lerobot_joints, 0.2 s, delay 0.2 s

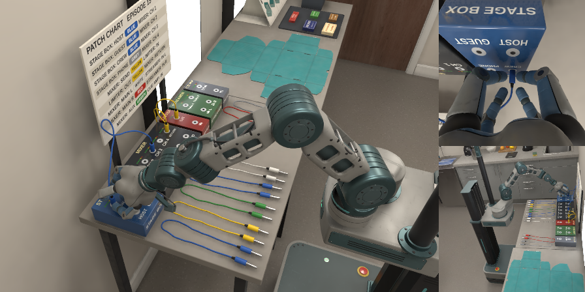R joints -72 47 37 93 19 8 -30, 692 311 945, 71 -3 -71, 50 72 47, 32, tips 0 -26 158, 25 0 157, 0 25 158, -26 0 157. Torso joints 587. Base. Camera 215 845 1758, 24 -69 -68, -94 -35 2
{"j1.pos": -72.0, "j2.pos": 46.7, "j3.pos": 37.5, "j4.pos": 92.7, "j5.pos": 19.2, "j6.pos": 7.9, "j7.pos": -30.4, "grip.pos": 20, "thumb_x.pos": 0.0, "thumb_y.pos": -25.5, "thumb_z.pos": 157.7, "index_x.pos": 25.1, "index_y.pos": 0.0, "index_z.pos": 157.5, "middle_x.pos": 0.0, "middle_y.pos": 25.5, "middle_z.pos": 157.6, "ring_x.pos": -25.5, "ring_y.pos": 0.0, "ring_z.pos": 157.0, "t1.pos": 586.7, "forward.pos": 0.0, "left.pos": 0.0, "turn_left.pos": 0.0}

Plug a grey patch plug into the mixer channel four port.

{"j1.pos": -73.6, "j2.pos": 48.3, "j3.pos": 32.0, "j4.pos": 96.9, "j5.pos": 18.3, "j6.pos": 10.4, "j7.pos": -30.0, "grip.pos": 20, "thumb_x.pos": 0.0, "thumb_y.pos": -25.6, "thumb_z.pos": 157.6, "index_x.pos": 25.9, "index_y.pos": 0.0, "index_z.pos": 158.0, "middle_x.pos": 0.0, "middle_y.pos": 25.9, "middle_z.pos": 157.9, "ring_x.pos": -25.6, "ring_y.pos": 0.0, "ring_z.pos": 157.0, "t1.pos": 586.7, "forward.pos": 0.1, "left.pos": 0.0, "turn_left.pos": 0.0}
